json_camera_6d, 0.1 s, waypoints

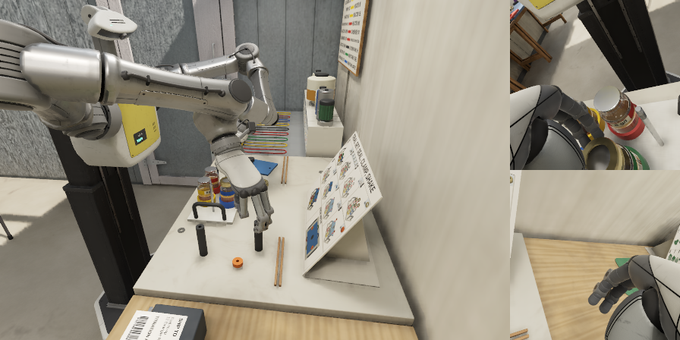R -8 101 601, 2 89 46, 54 38 -76, 62, tips 12 12 133, 26 90 135, 6 89 135, -11 44 71. L -85 -12 1038, 13 86 49, 92 -29 27, 44, tips 14 -20 134, 26 -80 135, 6 -80 135, -11 -47 60. Base. Camera 583, -2 -89 -46
{"right": {"position": [-0.008, 0.101, 0.601], "rotation": [0.844, -0.263, 0.467, 0.535, 0.377, -0.756], "gripper": 0.062, "thumb": [0.012, 0.012, 0.133], "index": [0.026, 0.090, 0.135], "middle": [0.006, 0.089, 0.135], "ring": [-0.011, 0.044, 0.071]}, "left": {"position": [-0.085, -0.012, 1.038], "rotation": [-0.377, -0.418, 0.827, 0.917, -0.292, 0.270], "gripper": 0.044, "thumb": [0.014, -0.020, 0.134], "index": [0.026, -0.080, 0.135], "middle": [0.006, -0.080, 0.135], "ring": [-0.011, -0.047, 0.060]}, "base": [0.000, 0.000, 0.000]}

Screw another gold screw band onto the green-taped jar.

{"right": {"position": [-0.008, 0.102, 0.600], "rotation": [0.844, -0.263, 0.466, 0.535, 0.377, -0.756], "gripper": 0.062, "thumb": [0.012, 0.010, 0.133], "index": [0.026, 0.090, 0.135], "middle": [0.006, 0.089, 0.135], "ring": [-0.011, 0.044, 0.070]}, "left": {"position": [-0.085, -0.008, 1.040], "rotation": [-0.377, -0.416, 0.828, 0.926, -0.182, 0.330], "gripper": 0.030, "thumb": [0.016, -0.063, 0.119], "index": [0.023, -0.057, 0.129], "middle": [0.006, -0.059, 0.129], "ring": [-0.011, -0.046, 0.061]}, "base": [0.000, 0.000, 0.001]}
